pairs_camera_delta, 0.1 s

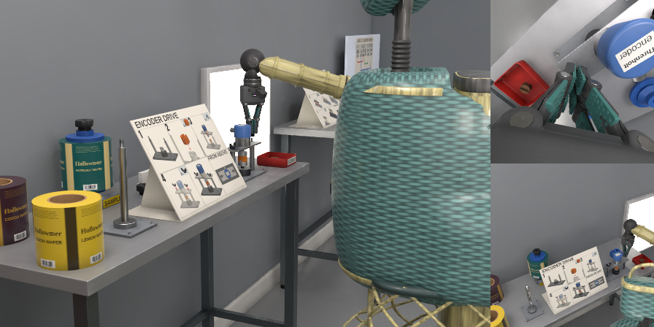R 24 -125 2321, 0 98 20, -98 4 -19, 3. Camera 519, 0 -98 -21

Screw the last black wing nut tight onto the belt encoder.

position x=-1 y=+1 z=-2 rotation rx=+0.1 ry=+0.0 rz=+0.0 grip=-3
